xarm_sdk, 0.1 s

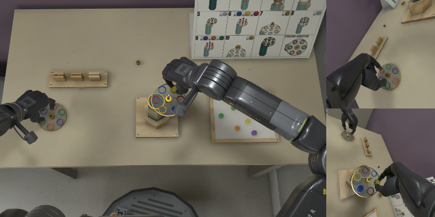R 487 34 198, 0 -1 -100, 47 88 -1, 4, tips 17 33 124, 16 60 125, 7 45 63, -11 43 56, -22 42 51. L 353 421 51, 0 1 -100, -94 33 0, 17, tips 15 -24 124, 15 -70 125, 7 -43 74, -10 -41 66, -22 -39 59. Base. Camera 139 -16 1091, 30 7 -95, 25 -97 1
right.set_servo_cartesian([486.7, 34.2, 198.0, -179.4, 0.3, 151.7])
right.set_gripper_position(39)
right.move_thumb(16.5, 33.3, 124.1)
right.move_index(16.0, 60.2, 125.3)
right.move_middle(6.9, 45.1, 62.8)
right.move_ring(-10.5, 42.6, 55.8)
right.move_little(-22.1, 41.8, 50.8)
left.set_servo_cartesian([352.6, 420.6, 51.4, 179.8, 0.6, -109.1])
left.set_gripper_position(154)
left.move_thumb(14.5, -24.2, 124.2)
left.move_index(15.0, -70.0, 125.0)
left.move_middle(6.6, -43.1, 74.2)
left.move_ring(-10.2, -40.6, 66.0)
left.move_little(-21.6, -38.7, 59.5)
base.move(0.0, 0.0, 0.0)

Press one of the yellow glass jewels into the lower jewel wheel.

right.set_servo_cartesian([487.2, 35.3, 196.1, -179.4, 0.3, 151.7])
right.set_gripper_position(0)
right.move_thumb(18.1, 46.5, 120.0)
right.move_index(17.4, 47.0, 120.4)
right.move_middle(6.9, 45.2, 62.8)
right.move_ring(-10.8, 42.8, 55.5)
right.move_little(-21.4, 41.0, 51.6)
left.set_servo_cartesian([352.5, 420.7, 51.4, 179.8, 0.7, -109.2])
left.set_gripper_position(153)
left.move_thumb(14.7, -24.2, 124.3)
left.move_index(14.9, -69.8, 125.0)
left.move_middle(6.6, -43.2, 74.5)
left.move_ring(-10.3, -40.3, 65.8)
left.move_little(-21.2, -38.8, 59.0)
